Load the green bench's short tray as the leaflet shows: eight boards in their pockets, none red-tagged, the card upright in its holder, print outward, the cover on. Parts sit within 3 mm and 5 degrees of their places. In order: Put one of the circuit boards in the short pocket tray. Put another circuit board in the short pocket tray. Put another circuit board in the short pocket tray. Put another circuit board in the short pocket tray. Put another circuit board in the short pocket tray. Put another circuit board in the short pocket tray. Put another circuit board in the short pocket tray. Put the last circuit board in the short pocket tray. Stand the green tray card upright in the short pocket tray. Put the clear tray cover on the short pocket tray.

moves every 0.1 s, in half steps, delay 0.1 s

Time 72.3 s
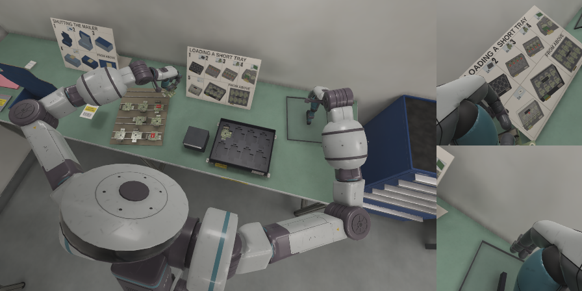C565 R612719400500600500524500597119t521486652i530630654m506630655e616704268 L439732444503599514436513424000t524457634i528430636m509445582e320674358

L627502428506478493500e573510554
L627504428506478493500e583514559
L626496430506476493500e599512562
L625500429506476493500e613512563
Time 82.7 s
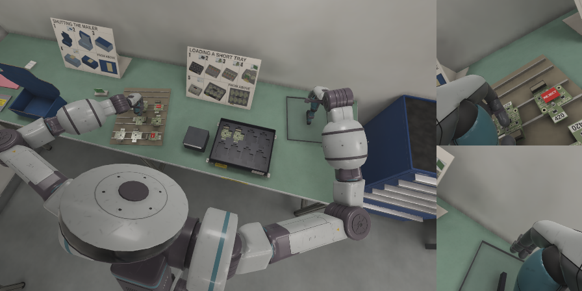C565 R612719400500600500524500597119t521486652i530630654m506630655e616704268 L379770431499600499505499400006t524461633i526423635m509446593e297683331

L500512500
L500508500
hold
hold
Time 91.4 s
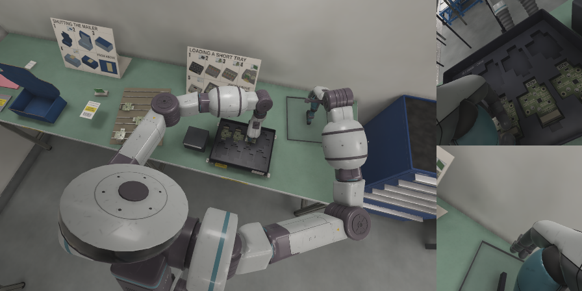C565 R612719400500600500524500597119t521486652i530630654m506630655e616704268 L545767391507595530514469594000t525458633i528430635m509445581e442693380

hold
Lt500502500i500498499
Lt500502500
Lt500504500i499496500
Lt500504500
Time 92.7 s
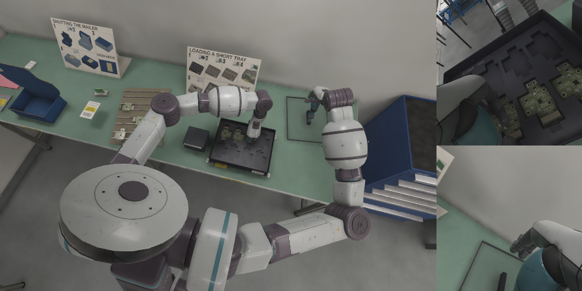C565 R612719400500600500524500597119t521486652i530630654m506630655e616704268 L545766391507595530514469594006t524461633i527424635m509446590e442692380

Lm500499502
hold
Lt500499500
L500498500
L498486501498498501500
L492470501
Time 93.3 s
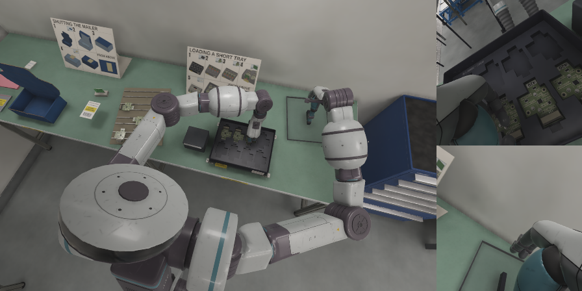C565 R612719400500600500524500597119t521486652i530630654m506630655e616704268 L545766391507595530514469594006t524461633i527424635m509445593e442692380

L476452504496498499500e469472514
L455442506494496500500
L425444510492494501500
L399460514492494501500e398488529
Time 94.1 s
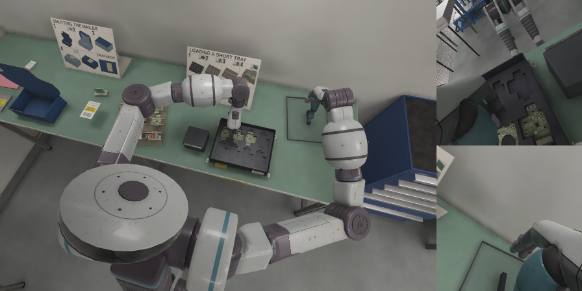C565 R612719400500600500524500597119t521486652i530630654m506630655e616704268 L514752394506597523507477597006t524460633i527424635m509445593e413687387

L357502516488494502500e368506499
L357500516488494502500e371504492
L358502518489494504500e375506484
L359502517491494503500e377504477
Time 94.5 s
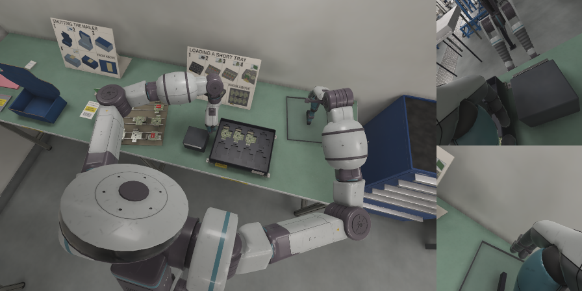C565 R612719400500600500524500597119t521486652i530630654m506630655e616704268 L486752397505599516503483599006t524460633i527424635m509445593e386688387

L359502516491494503500e379500472
L358500518491492503500e381496467
L358500518489492504500e388498462
L358500518489494504500e395498458
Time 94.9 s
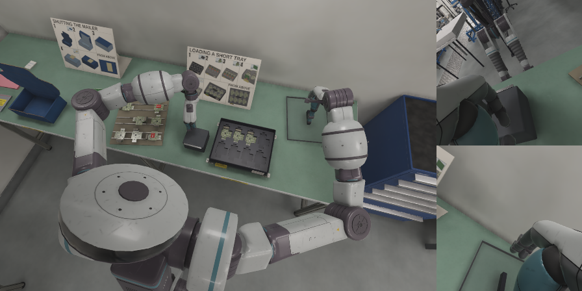C565 R612719400500600500524500597119t521486652i530630654m506630655e616704268 L458752399503599511498489599006t524460633i527424635m509445593e361688382

L359502517491494503500e401494455
L359502516491494503500e403496450
L361504515491494503500e411498449
L368506517491494503500e423496452
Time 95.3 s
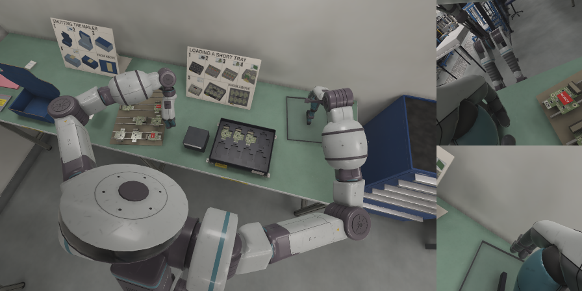C565 R612719400500600500524500597119t521486652i530630654m506630655e616704268 L429752402502600504494496600006t524460633i527424635m509445593e341687373

L388520513492496503500e441500460
L412532511494496502500e457506469
L443540508497498503500
L466544506
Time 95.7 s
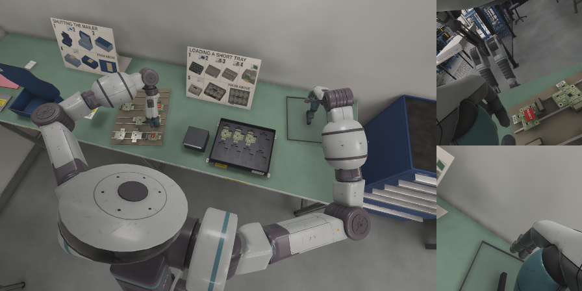C565 R612719400500600500524500597119t521486652i530630654m506630655e616704268 L408757404501600500491500600006t524460633i527424635m509445593e327687364

L484536502
L492524501
L497510499
L500504500500500500500
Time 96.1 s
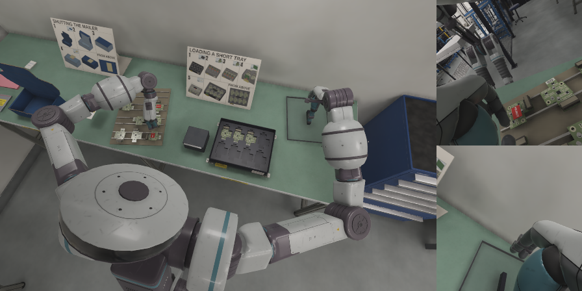C565 R612719400500600500524500597119t521486652i530630654m506630655e616704268 L405763405500600500491500600006t524460633i527424635m509445593e326690362

hold
hold
L500506500
L500512500
L500520500
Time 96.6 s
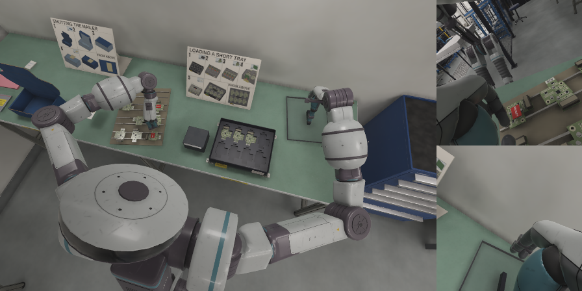C565 R612719400500600500524500597119t521486652i530630654m506630655e616704268 L405763405500600500491500600006t524460633i527424635m509445593e326690362

L500526500
L500530500
L500530500
L502524499e503504501
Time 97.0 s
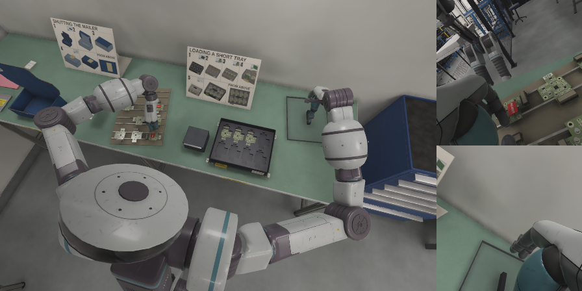C565 R612719400500600500524500597119t521486652i530630654m506630655e616704268 L405768404500600499491501600006t524460633i527424635m509445593e326692362

L502518499e503500503
L500510500
L500508500
hold
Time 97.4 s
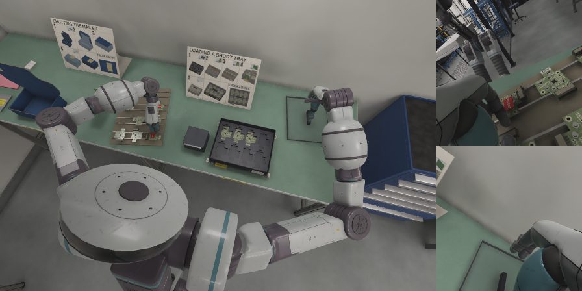C565 R612719400500600500524500597119t521486652i530630654m506630655e616704268 L405772405500600499491501600006t524460633i527424635m509445593e327693363

hold
hold
Lt500497500i500503501
Lt500495500i500504501
Li500505500
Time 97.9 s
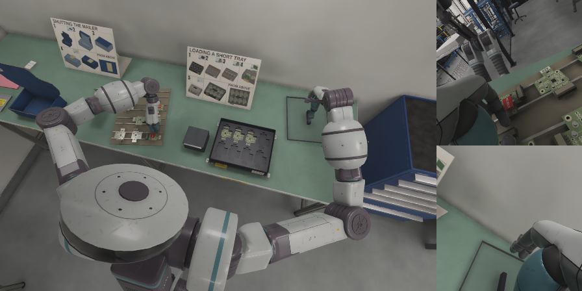C565 R612719400500600500524500597119t521486652i530630654m506630655e616704268 L405773405500600500491500600005t524460633i527424635m509445593e327693363

Lt500496500i501505500
Lt500497500i501505500
Lt500500499i500502499
Lt500498498i500503497m500500497
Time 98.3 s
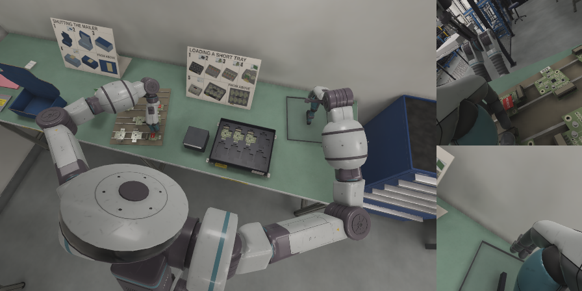C565 R612719400500600500524500597119t521486652i530630654m506630655e616704268 L405773404500600500491500600000t524456634i527428637m509445593e327693363

Lm500501496
Lt500496498i501504498m500501496
Lm500500496
Lm500500496
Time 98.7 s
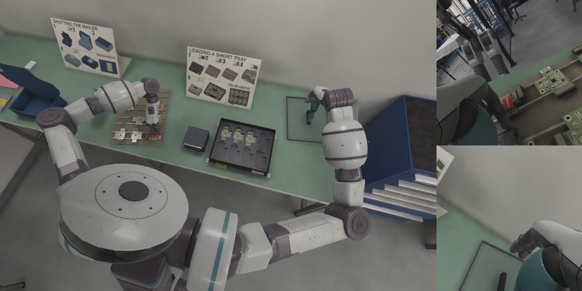C565 R612719400500600500524500597119t521486652i530630654m506630655e616704268 L405773405500600500491500600000t524457633i527429636m509446589e327693363

Lm500500496
hold
Lm500500496
L500498500
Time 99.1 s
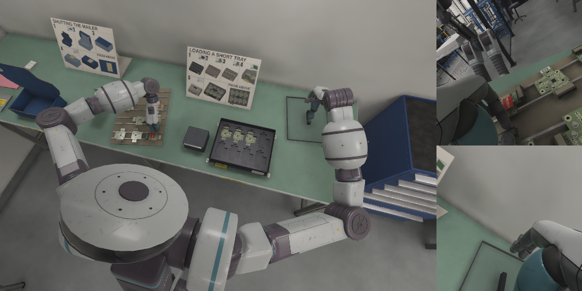C565 R612719400500600500524500597119t521486652i530630654m506630655e616704268 L405773404500600500491500600000t524457633i527429636m509446584e327693363

L500494500
L500486500
L500478500
L502462499500494500500
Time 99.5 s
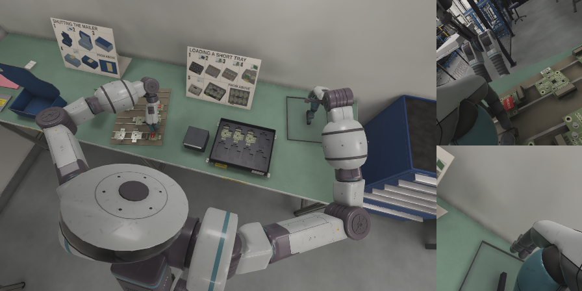C565 R612719400500600500524500597119t521486652i530630654m506630655e616704268 L405772404500600500491500600000t524457633i527429636m509446581e327693362

L504444501502486499500
L511422500504472499500e478470487
L518412498504460499500e475464484
L538414494503450497500e474468482
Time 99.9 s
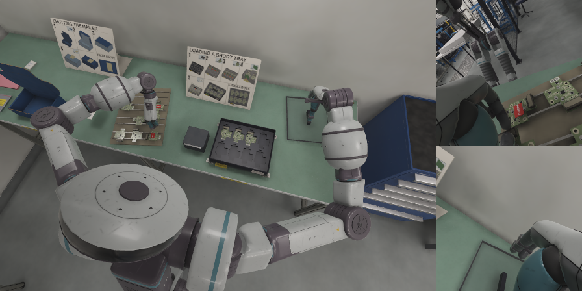C565 R612719400500600500524500597119t521486652i530630654m506630655e616704268 L406761405500600501482499598000t524457633i527429636m509446581e324689361

L560430491505444496500e479480484
L587458487504440494500e488490491
L606480487504438494500e500498500
L620494484504438492500e509502507
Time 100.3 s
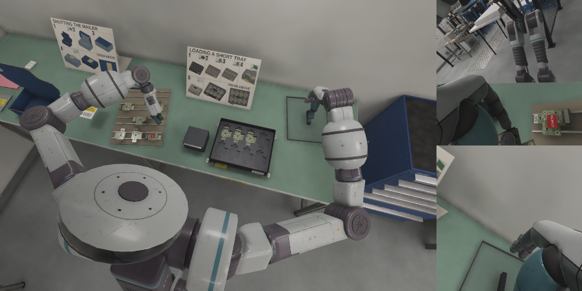C565 R612719400500600500524500597119t521486652i530630654m506630655e616704268 L417747403501600505447496585000t524457633i527429636m509446581e320684358

L624498484505438492500e512502510
L625502482507438489500e518504515
L625502482507438489500e521502518
L628498483508438486500e530496523
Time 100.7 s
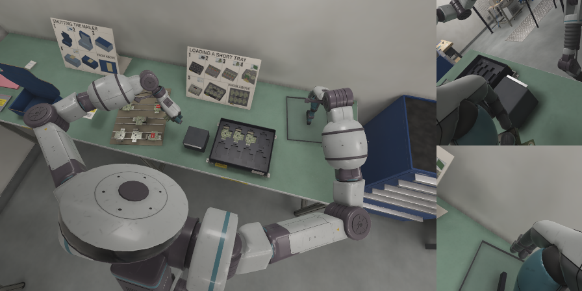C565 R612719400500600499524501597119t521486652i530630654m506630655e616704268 L441746401501600508416496555000t524457633i527429636m509446581e324684361

L626500484508440486500
L622500483506442487500
L615500483506446487500
L613500484506446487500e561548533
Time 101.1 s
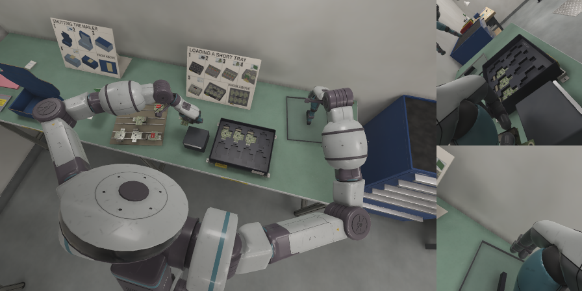C565 R612719400500600500524500597119t521486652i530630654m506630655e616704268 L466746398502599513401500516000t524457633i527429636m509446581e332683368

L615502483508444486500e576582534
L622502483507440485500e595586538
L626500484507440485500
L629498485507440485500
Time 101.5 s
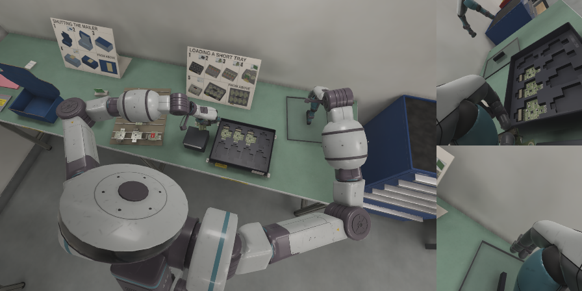C565 R612719400500600499524501597119t521486652i530630654m506630655e616704268 L489746395503599516403507478000t524457633i527429636m509446581e348694375

L630500482507440485500t501496498m500499499
L630500482506438483500e663562526
L628500483506438483500e674556515
L628500483507440485500e680550504
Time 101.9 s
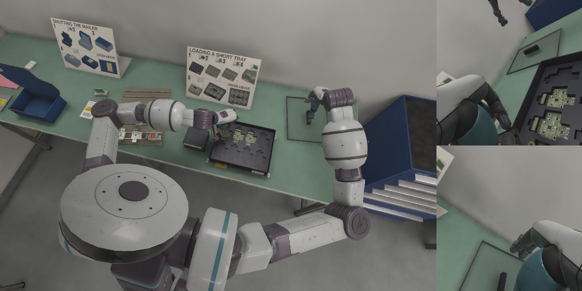C565 R612719400500600499524501597119t521486652i530630654m506630655e616704268 L514746393505598520421516441000t524457633i527429636m509445581e376707382

L627502481507440485500e687538493
L627502481506440483500e686520485
L625502482506442483500e683514471
L613510484505448485500e664520459
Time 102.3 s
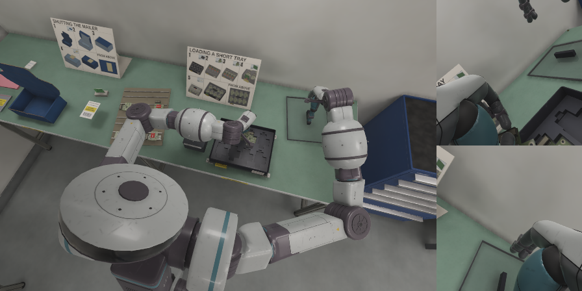C565 R612719400500600499524501597119t521486652i530630654m506630655e616704268 L539746390507597525453525415000t524457633i527429636m509445580e411714382

L596524484506458487500e634526453
L568536488505472492500e593514464
L544544492503484497500e555494482
L523538498e528486496
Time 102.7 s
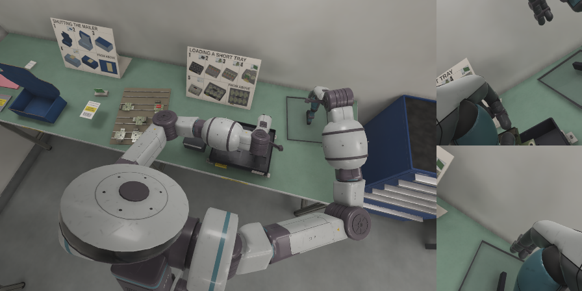C565 R612719400500600499524501597119t521486652i530630654m506630655e616704268 L559750387507595529482530406000t524457633i527429636m509445580e438718374

L512530498e512496498
L506518498e501504497
L504504499501500497500e499502498
hold
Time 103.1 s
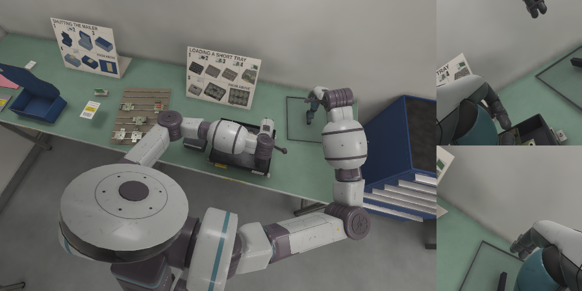C565 R612719400500600500524500597119t521486652i530630654m506630655e616704268 L562756387506595530485530406000t524457633i527429636m509445580e442716373

hold
hold
L498502501
L498506501499502498500
L498512501499502496500
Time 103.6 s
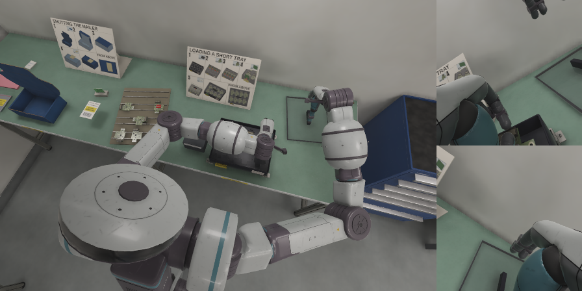C565 R612719400500600500524500597119t521486652i530630654m506630655e616704268 L562756387507595530486531406000t524457633i527429636m509445580e442717373

L498518501499500496500
L498520501499500496500
L500520500499500496500
L500518500
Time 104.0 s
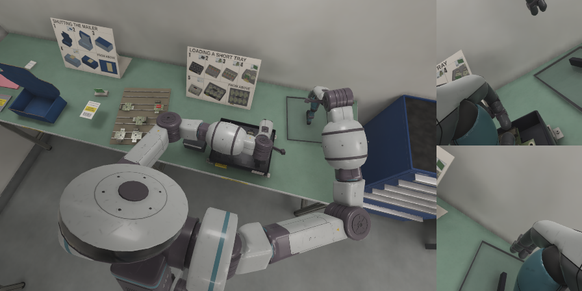C565 R612719400500600500524500597119t521486652i530630654m506630655e616704268 L562759387510595529486531406000t524457633i527429636m509445580e440719373

L500518500499500498500
L500518500
L500518500e497504499
L500516500e498502501
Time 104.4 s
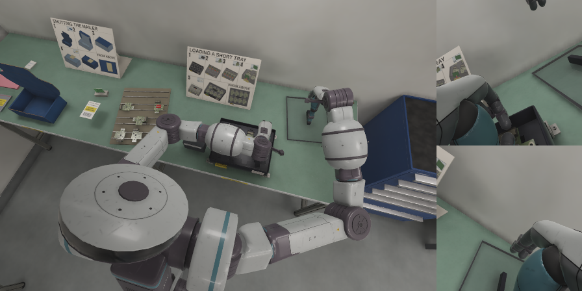C565 R612719400500600500524500597119t521486652i530630654m506630655e616704268 L562763387511595529486530406000t524457633i527429636m509445580e439722372

L500512500
L500510500
L500506500
hold
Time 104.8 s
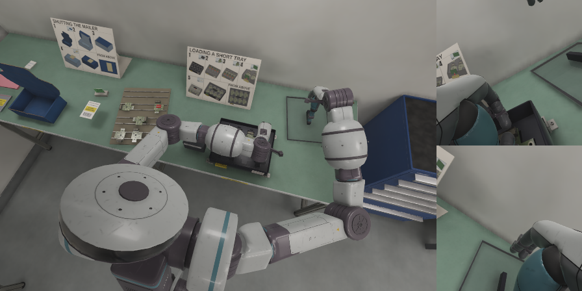C565 R612719400500600500524500597119t521486652i530630654m506630655e616704268 L562766387511595529486530406000t524456633i527429636m509445580e439722372

hold
hold
Lt501497499i500504498
Lt500499500i500501499
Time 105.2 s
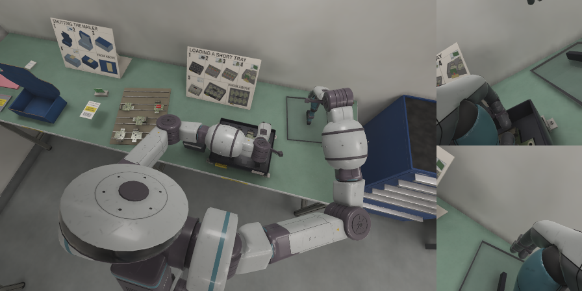C565 R612719400500600500524500597119t521486652i530630654m506630655e616704268 L562766387511595529486530406000t524456633i527428636m509445580e439723372

Lt500501500i500499500
hold
Lt500502500i500499500
Lt500502500i500498500m500500501
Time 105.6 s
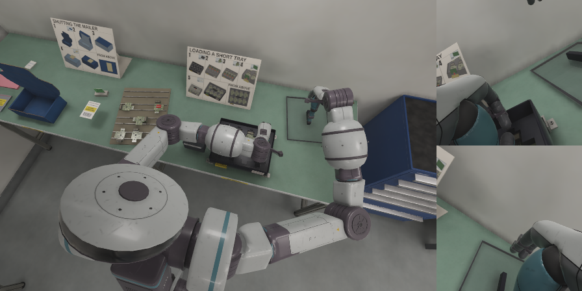C565 R612719400500600500524500597119t521486652i530630654m506630655e616704268 L562766387511595529486530406000t524457633i527428636m509445580e439723372

Lt500504500i500496500
Li499494500
L500500500t500501500i499494500
hold
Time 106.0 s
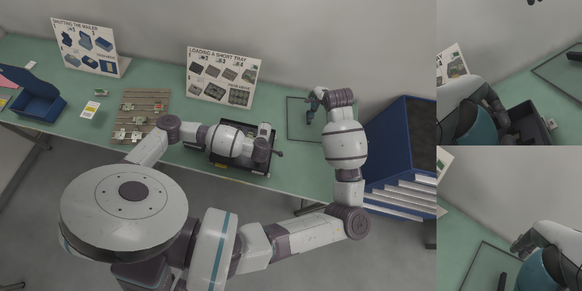C565 R612719400500600500524500597119t521486652i530630654m506630655e616704268 L562766387511595529486530406006t524461633i527424636m509445581e439723372

Li500497501
hold
L500500500
hold
L500500500i500501500
Li500501500
hold
Li500501500
hold
Li500501500
L499492498501504502500i500501500
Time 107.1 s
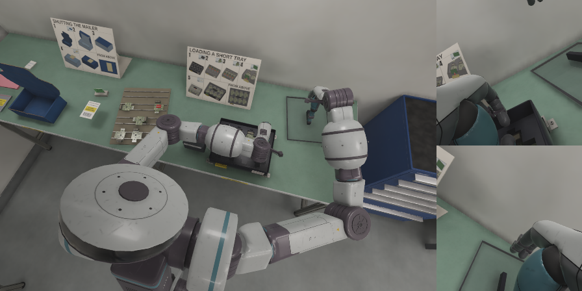C565 R612719400500600500524500597119t521486652i530630654m506630655e616704268 L561766387511595529486530406006t524460633i526422636m509445581e439723372

L496480499501508502500i500501500
L484462502500518506500i500500499m500501503
L465446504500532511500t500501500m500501507e442452538
L437442508499544515500m500500507e403440550
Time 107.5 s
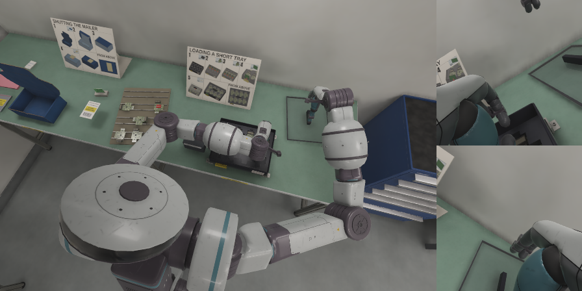C565 R612719400500600500524500597119t521486652i530630654m506630655e616704268 L560761387510595528477530407005t524460633i527423636m509446583e437720374

L406452511500552517500m500500507e364438552
L381470512498558518500e333446544
L364486512498560518500m500500503e312448533
L357496512497560516500e304448517
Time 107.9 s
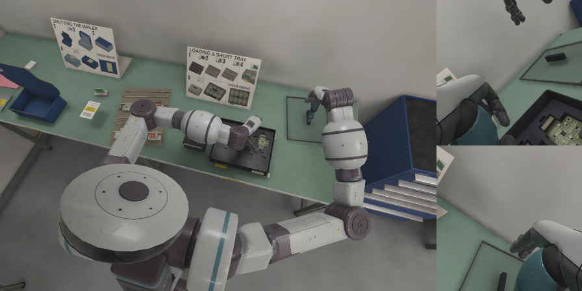C565 R612719400500600500524500597119t521486652i530630654m506630655e616704268 L541753388509596525442526423006t524461633i527422635m509446591e413709383

L355500512497560516500e304442499
L355500512495562517500e311434484
L353502511495562517500m500500501e321426472
L357502510495560515500e339422463
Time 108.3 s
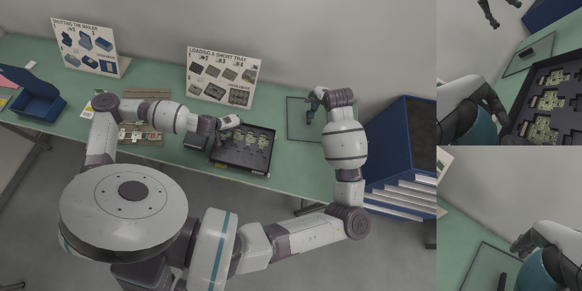C565 R612719400500600500524500597119t521486652i530630654m506630655e616704268 L512752390508597522413517453006t524461633i527422635m509446592e375697384

L366500511494556513500e359422458
L374500510494552513500e384426455
L383500511493548511500e405430456
L389498511493546511500e423438458
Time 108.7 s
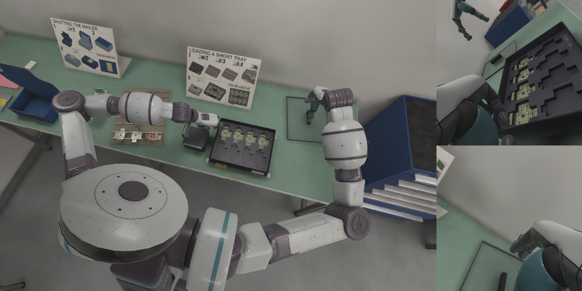C565 R612719400500600500524500597119t521486652i530630654m506630655e616704268 L486753391506598518401509488006t524461633i527422635m509446593e347683376

L392500512493546511500e432462459
L391500510495546510500e435480458
L389502511495548508500e440496458
L378500511493552509500e442504457
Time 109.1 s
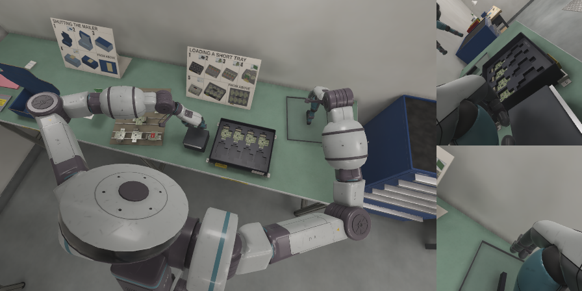C565 R612719400500600500524500597119t521486652i530630654m506630655e616704268 L464752393506599515402503520006t524461633i527422635m509446593e331675367

L366502511493558511500e446516458
L357500512493560511500e451514458
L356500514493562511500e465508468
L356500514493562511500e474502475
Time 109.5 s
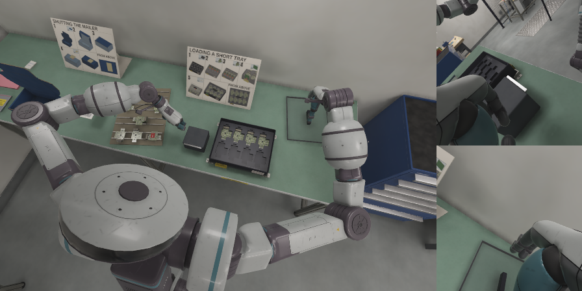C565 R612719400500600500524500597119t521486652i530630654m506630655e616704268 L437752395505599510417499555006t524461633i526422635m509446593e319677358

L355502512493562511500e477500479
L355500512493562511500e480496480
L355502512493562511500e483496483
L357504512493562509500e486496484
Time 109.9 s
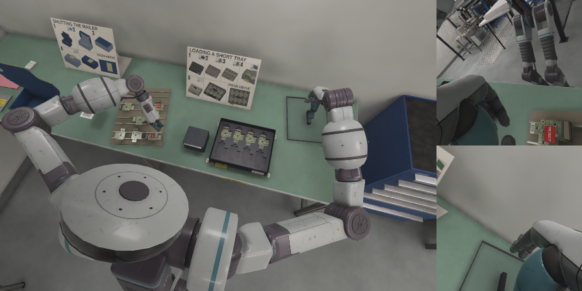C565 R612719400500600500524500597119t521486652i530630654m506630655e616704268 L409752397504600505448497585006t524461633i526422635m509446593e313677351

L364508512493558509500e486500484
L383514511495550508500e489500487
L405530507495538508500e493506492
L436540504496524508500e497510497
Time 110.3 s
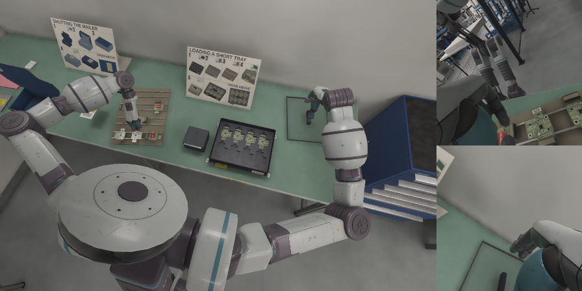C565 R612719400500600500524500597119t521486652i530630654m506630655e616704268 L383754398503600501482500598006t524461633i527422635m509446593e309677347

L461546504e500510500
L479540501499504504500
L490526502
L496514499
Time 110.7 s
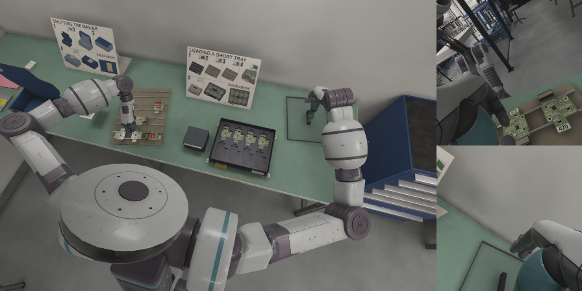C565 R612719400500600500524500597119t521486652i530630654m506630655e616704268 L376762399501600499490501599006t524461633i526422635m509446593e308679347

hold
hold
L500504500
L500510500
L500520500
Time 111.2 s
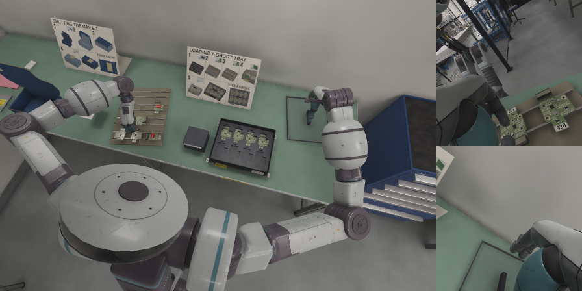C565 R612719400500600500524500597119t521486652i530630654m506630655e616704268 L375763398500600500490500600006t524461633i526422635m509446593e309679347

L501526502
L501530502
L500530500502500499500
L500526500
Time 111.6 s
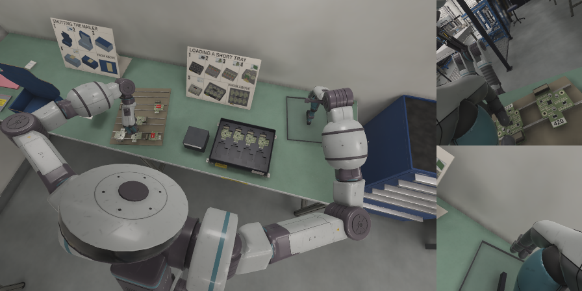C565 R612719400500600500524500597119t521486652i530630654m506630655e616704268 L376768399500600499490500599006t524461633i526422635m509446593e309681348

L500518500
L500510500
L500506500
L500504500
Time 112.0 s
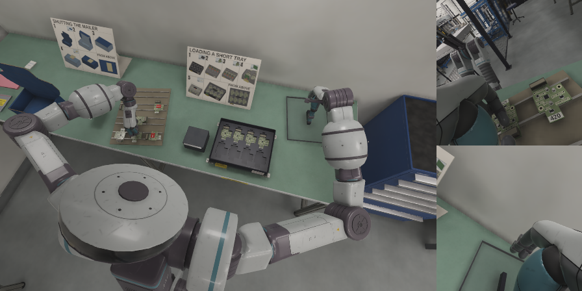C565 R612719400500600500524500597119t521486652i530630654m506630655e616704268 L375772399500600500490500600006t524461633i526422635m509446593e310682348

hold
hold
Lt500497500i500503500
Lt500495500i500505500
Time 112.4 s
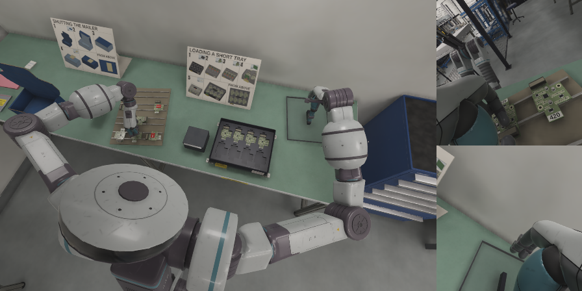C565 R612719400500600500524500597119t521486652i530630654m506630655e616704268 L375773399500600500490500600006t524461633i526422635m509446593e310683348

hold
Lt500497500i501505500
Lt500498500i501505500
Lt500497500i501505500
